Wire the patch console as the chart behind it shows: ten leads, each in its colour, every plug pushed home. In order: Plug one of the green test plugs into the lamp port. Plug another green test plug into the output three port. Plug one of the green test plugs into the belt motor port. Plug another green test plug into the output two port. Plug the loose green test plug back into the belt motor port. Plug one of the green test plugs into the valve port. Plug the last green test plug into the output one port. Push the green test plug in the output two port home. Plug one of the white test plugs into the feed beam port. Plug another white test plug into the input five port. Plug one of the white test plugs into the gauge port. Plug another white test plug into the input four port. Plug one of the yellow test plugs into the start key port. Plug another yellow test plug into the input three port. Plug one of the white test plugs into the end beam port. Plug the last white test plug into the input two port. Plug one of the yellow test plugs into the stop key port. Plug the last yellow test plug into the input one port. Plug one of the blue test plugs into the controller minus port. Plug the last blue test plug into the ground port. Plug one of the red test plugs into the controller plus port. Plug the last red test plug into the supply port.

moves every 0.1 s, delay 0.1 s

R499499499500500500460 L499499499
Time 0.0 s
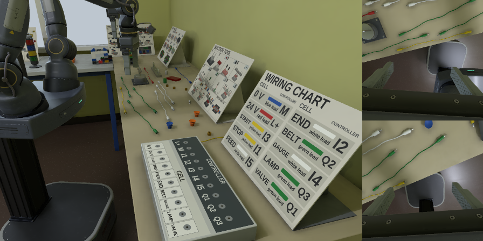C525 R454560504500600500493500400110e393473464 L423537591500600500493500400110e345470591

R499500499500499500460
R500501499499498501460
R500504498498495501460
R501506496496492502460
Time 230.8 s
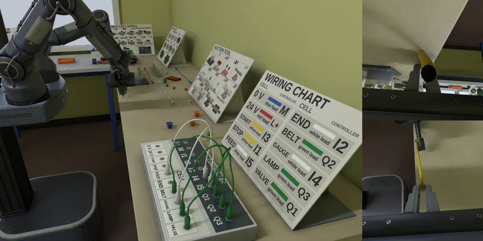C525 R431598549483576562596500527010e409492474 L410614622482564574403500476010e391522627

R499498500500502500500 L500490499
R500497501500504500500 L501486498
R500494502500507500500 L504483496498500499500
R501491503500510500500 L508481493495500499500
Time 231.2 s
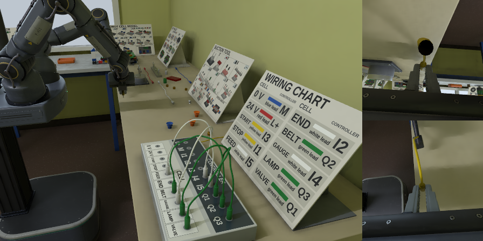C525 R432597549486576563598501521010e408491474 L411609621482565574403500476010e389519627

R503489503500513499500 L513479490493499498500
R504488503500515499500 L518480487491499497500
R504487503500516500500 L524482484488500496500e494493506
R503487504500516500500 L528484481485500496500
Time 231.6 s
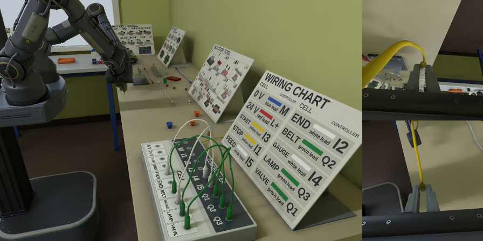C525 R433592550499577564600500501010e403487473 L419601616484575564403501476010e386514628

R503486504500516500500 L531486482484499495500
R503486504500516500500 L533487481484499495500
R504486503500515500500 L533485481483500495500
R504487503500515500500 L532483480483500495500
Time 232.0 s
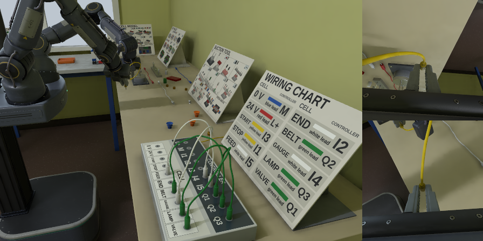C525 R435586552514577563598500478010e397482474 L433595608489589545403501474010e385513630

R503487503500516500500 L533483479483499495500e501506503
R502487503500516499500 L533484478483499495500
R502487502500516500500 L532484478483500495500
R503487502500516500500 L531482478483500494500
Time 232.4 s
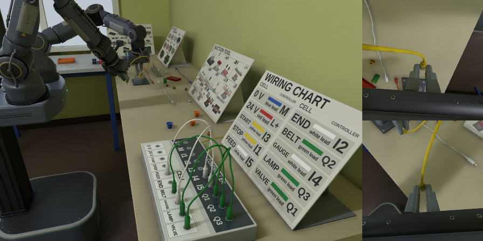C525 R437581553528577558590500456010e391477477 L447588599495598522404501473010e386515630

R503487502500515500500 L527483478483499494500
R503488502500515500500 L524485476483499495500
R503487502499516500500 L520486474483499495500e504512500
R503486502499516500500 L516486472483500495500
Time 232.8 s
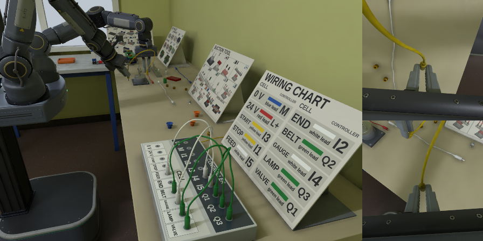C525 R438577554540577550578501437010e383471486 L458582589502600498404501472010e388518629

R503485502500516499500 L512487472483500495500
R503487501500516499500 L509488472483499495500
R502489500500515500500 L508489470483499495500
R501488502500512500500 L507488470482499495500
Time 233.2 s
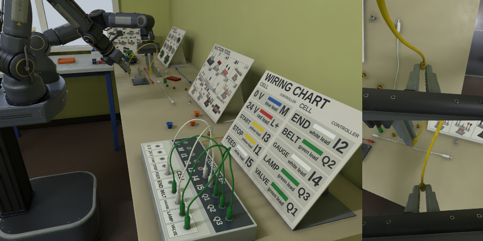C525 R440571555550577540562501421010e369467501 L463577578509596474404501471010e388522631

R501491501500509499500 L506487471483499495500
R501494501499505499500 L507487473483499495500e501515508
Re493500513 L507487475484500495500
R499498500500501500500 L507488477485500495500
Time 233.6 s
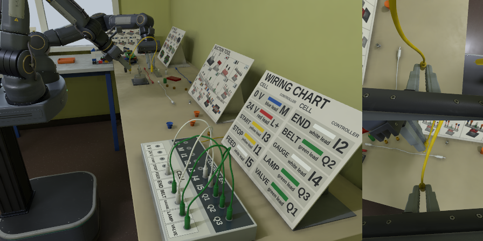C525 R440569555554577535555500416010e361466510 L466572566516586452405500470010e389527633

R499500499 L504490479488500496500
L502491483491499497500
L501494488494499498500
L500496493496500499500
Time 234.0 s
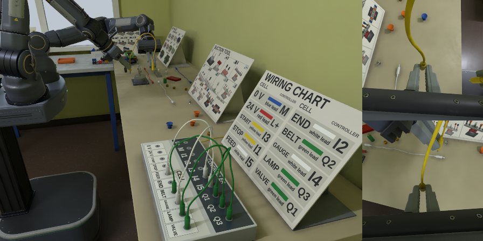C525 R440569555554577535554500416010e361466510 L468569559520578441405501469010e389530634

hold
L499499499499500500500
hold
hold
